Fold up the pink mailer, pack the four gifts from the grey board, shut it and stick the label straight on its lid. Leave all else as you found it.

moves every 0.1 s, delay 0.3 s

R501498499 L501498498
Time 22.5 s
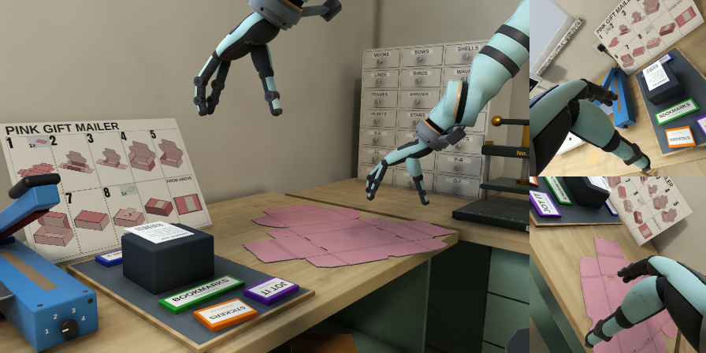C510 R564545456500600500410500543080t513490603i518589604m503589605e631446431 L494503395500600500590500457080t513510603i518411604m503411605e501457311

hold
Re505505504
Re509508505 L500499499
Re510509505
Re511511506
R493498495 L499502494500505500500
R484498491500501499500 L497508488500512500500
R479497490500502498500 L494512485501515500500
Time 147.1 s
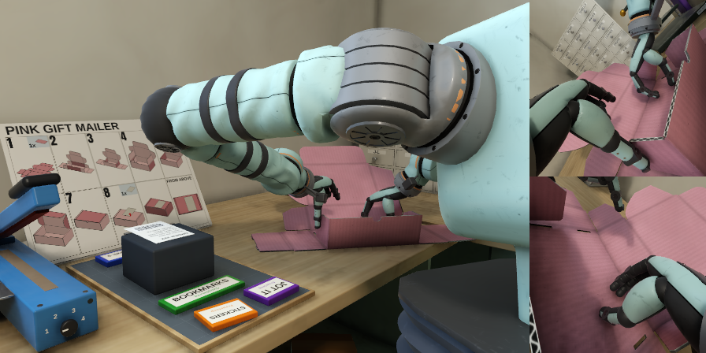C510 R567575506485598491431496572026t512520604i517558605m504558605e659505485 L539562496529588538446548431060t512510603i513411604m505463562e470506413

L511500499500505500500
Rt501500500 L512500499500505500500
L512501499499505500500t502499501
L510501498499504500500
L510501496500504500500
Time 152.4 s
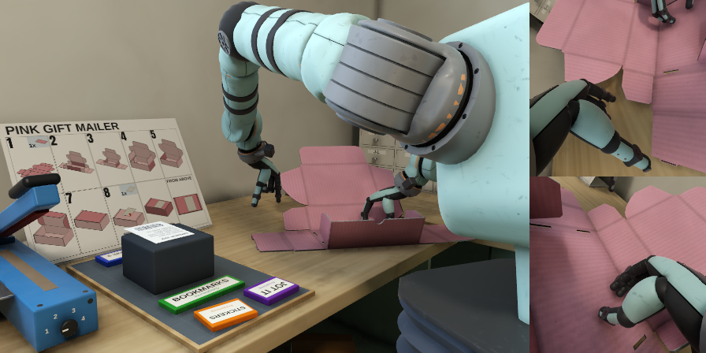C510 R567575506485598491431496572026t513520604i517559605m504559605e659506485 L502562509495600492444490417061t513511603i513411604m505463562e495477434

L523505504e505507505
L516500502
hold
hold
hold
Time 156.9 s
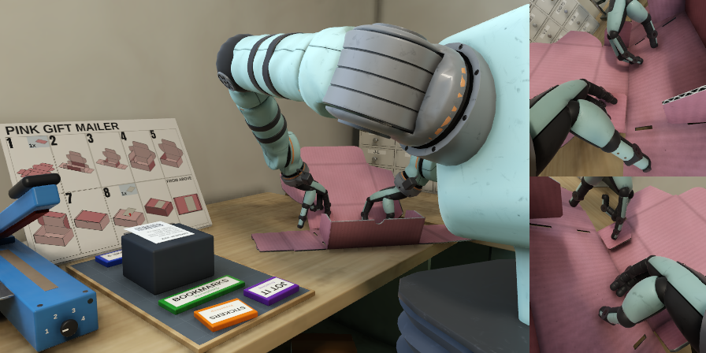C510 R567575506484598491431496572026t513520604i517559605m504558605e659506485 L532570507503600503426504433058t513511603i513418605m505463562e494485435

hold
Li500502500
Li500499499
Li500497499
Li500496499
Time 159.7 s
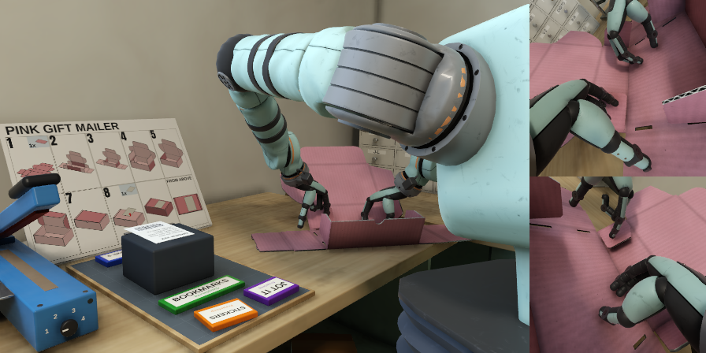C510 R567575506484598491431496572026t513520604i517559605m504558605e659506485 L532570507503600503426504433056t513511603i513421605m505463562e494485435

Li500501500
hold
hold
hold
Li500499500
Li500498500
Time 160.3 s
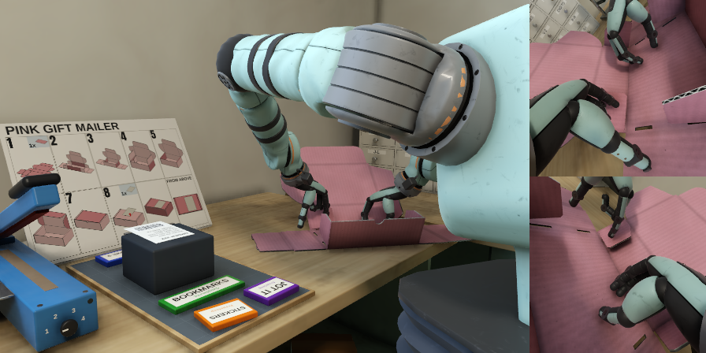C510 R567575506484598491431496572026t513520604i517559605m504558605e659506485 L532570507503600503426504433055t513511603i513423606m505463562e494485435

hold
Li500498499
Li500498499
Li500497499
Li500498500
Li500499500
hold
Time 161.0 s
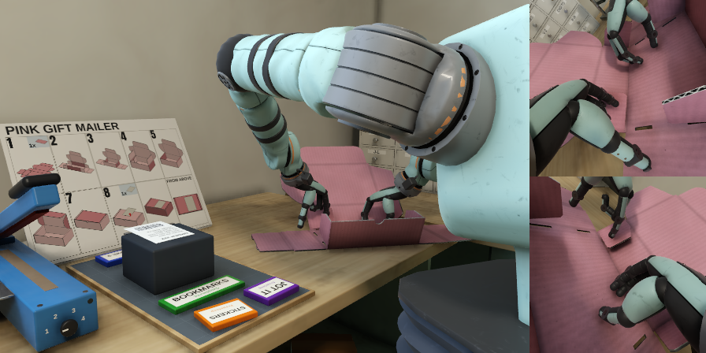C510 R567575506484598491431496572026t513520604i517559605m504558605e659506485 L532570507503600503426504433056t513511603i513421606m505463562e494485435

Li500499500
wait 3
L499490498
L498481495
L498479494500500499500
L497481494501500499500
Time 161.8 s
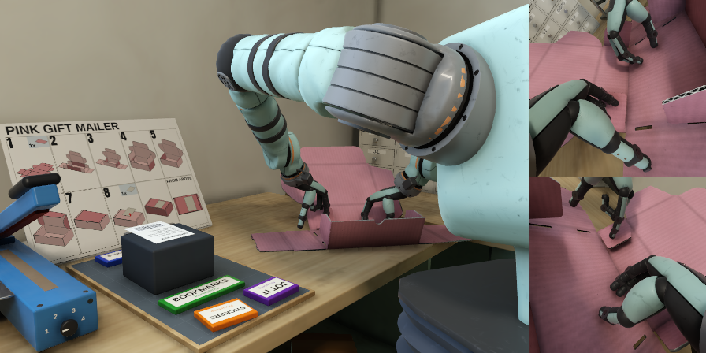C510 R567575506484598491431496572026t513520604i517559605m504558605e659506485 L532570507503600503426504433057t513511603i513420606m505463562e493484434

L496482493502502497500i500494499
L495483492504504495500i500492498
L495483491505505494500i500493498
L494485492505505493500i500496499
L490494496504506492500
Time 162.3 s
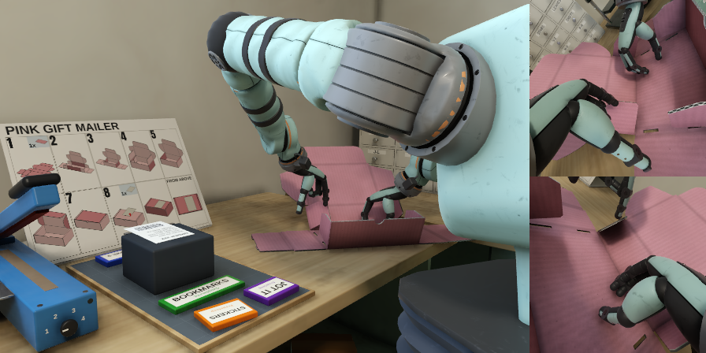C510 R567575506484598491431496572026t513520604i517559605m504559605e659506485 L530559503506600506425509434058t513511603i513416605m505463562e487478429

L485503501505508492500
L480507503506508491500
L479508503506508491500
L479507503505508491500
L482506504505508491500
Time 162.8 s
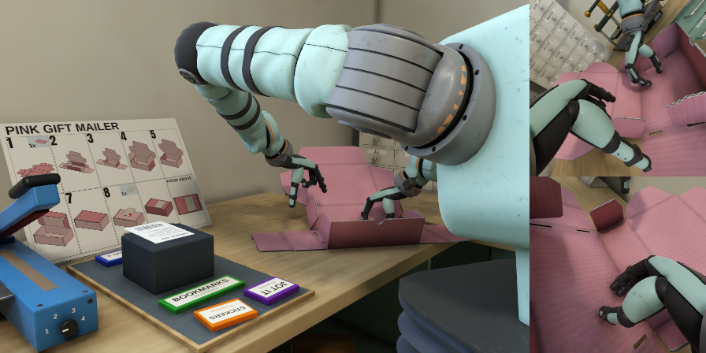C510 R567575506484598491431496572026t513520604i517559605m504559605e659506485 L525556501521597515420526445061t513511603i513411604m505463562e477489422

L490504503
L497501501501501498500
hold
hold
hold
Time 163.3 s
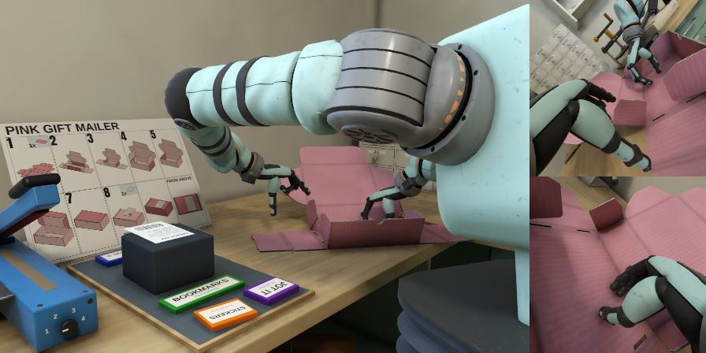C510 R567575506485598491431496572026t513520604i517559605m504558605e659506485 L517559503536591519419540458061t513511603i513411604m505463562e476500421

Lt514495501i501494498m500500505
Lt538468498i503485493m499491527
Lt550442484i507474483m498455543
Lt535423467i508474481m499418525
Lt501427461m500416498
Li504492492m501445480
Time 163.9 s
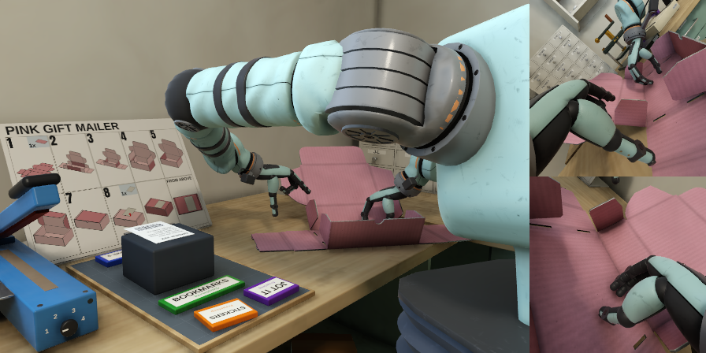C510 R567575506485598491431496572026t513520604i517559605m504558605e659506485 L517559503536591519419541458052t537497604i515403600m504462578e476500421

Li502497497
Lt490491495i501498497m500494494
L500501500t494496498
L502506501501500498500i500498497m500499499
L504511503502500496500i500498497
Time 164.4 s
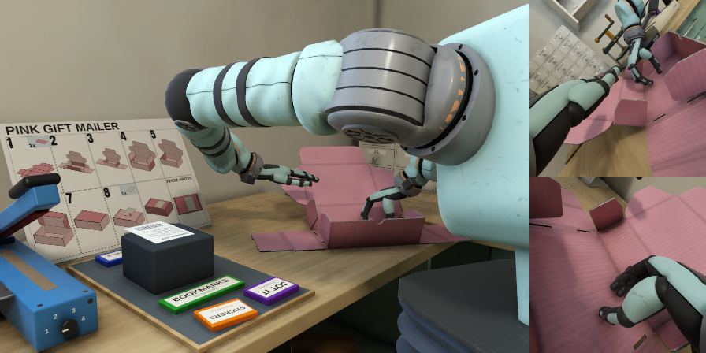C510 R567575506485598491431496572026t513520604i517559605m504558605e659506485 L517559503536591519419541458026t551416564i522381584m504373587e476500421

L504514504503499495500i500498497
L504514505503499494500
L504515504503500494500
L503515503503499495500
L504514504503499495500
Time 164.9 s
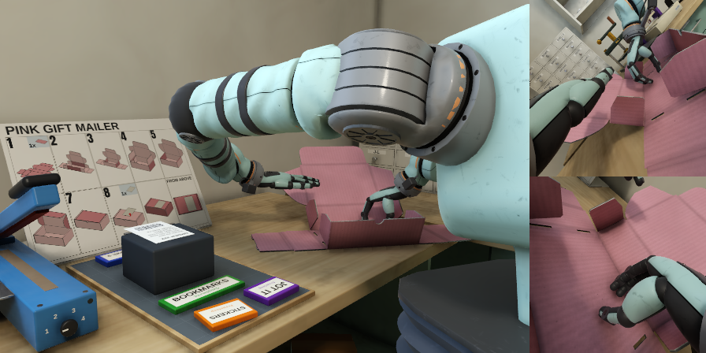C510 R567575506485598491431496572026t513520604i517559605m504558605e659506485 L518564505542588522422547459024t546413563i522381584m504371586e478508422

L505513504503499495500
L503507503502499497500
L500502501
hold
L500499499
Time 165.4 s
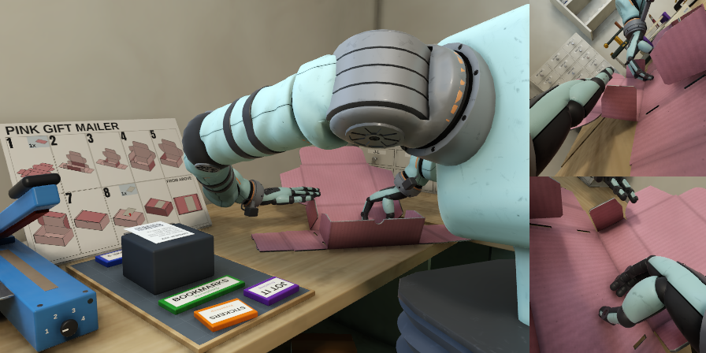C510 R567575506485598491431496572026t513520604i517559605m504558605e659506485 L521572507550582527428557461024t546413563i522382584m504371586e482518424

hold
hold
hold
L500502500
L500505500500501500500
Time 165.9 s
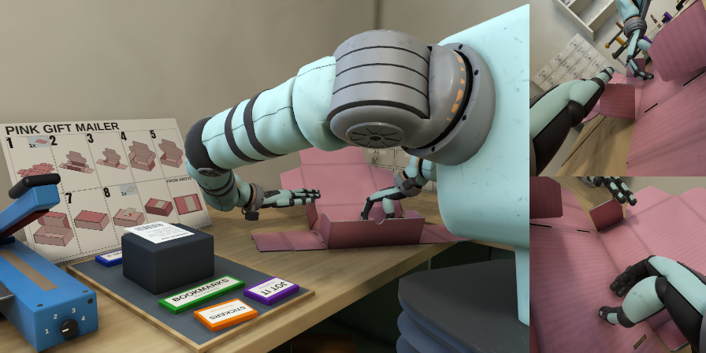C510 R567575506485598491431496572026t513520604i517559605m504558605e659506485 L521572507550582527428557461024t546413563i522382584m504371586e482518423

L500506500i500498498
L500506500500500500500i500499498
L500503500i500500499
L500500500500500500500i500502502
Li500503502
L500502500i500501499
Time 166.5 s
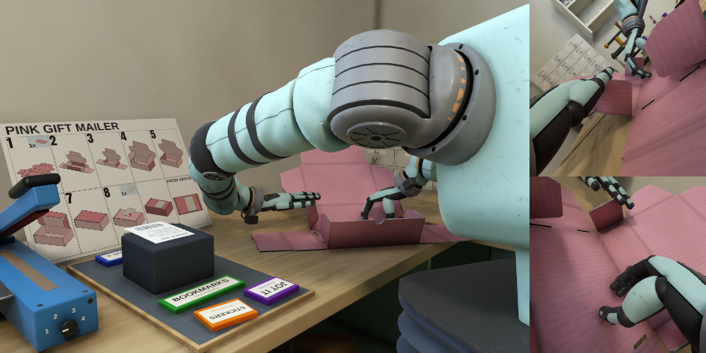C510 R567575506484598491431496572026t513520604i517559605m504559605e659506485 L521574507551582527428558461026t546413563i522378580m504371586e484520424

hold
Li500500498
L500502498i500503501
L500502496500501501500i500501499
L500502495i500502500
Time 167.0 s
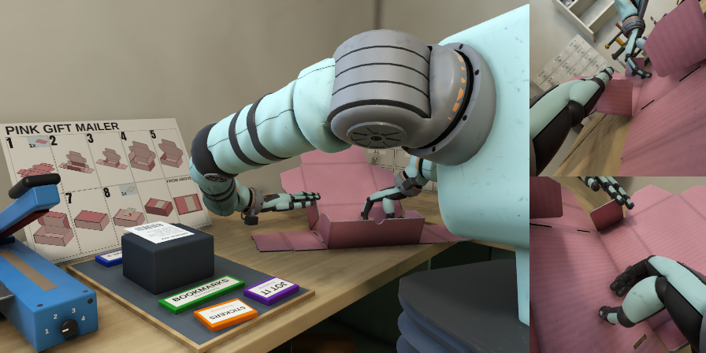C510 R567575506484598491431496572026t513520604i517559605m504559605e659506485 L521574507551581527428558462025t546413563i522379581m504371586e484520425

L501501494i501500498
L501500494500501500500i501501500
L501501494500502500500
L501502493
L501503493499501500500i500500502
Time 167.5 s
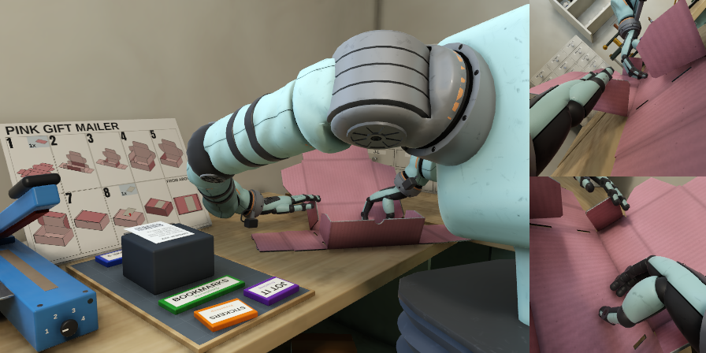C510 R567575506485598491431496572026t513520604i517559605m504558605e659506485 L521575505551582527428558463025t546413563i522380579m504371586e482520423

L501503493499501500500
L501502493500502500500i500501502
L501501493m500502502
L501501494i500502502m500502503
L501502494500501501500i500499500m500503503
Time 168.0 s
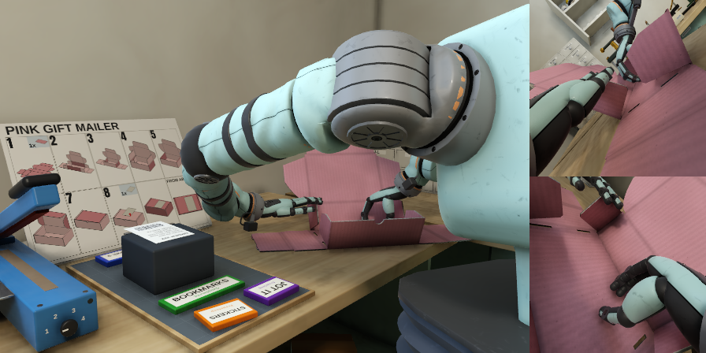C510 R567575506484598491431496572026t513520604i517559605m504558605e659506485 L521576501552581525427558464026t546413563i523379579m504370584e480520421

L501502493500502501500i500500501
L501502493m500502503
L501502493499501500500i500500501m500503503
L501503493
L501503494m500504504
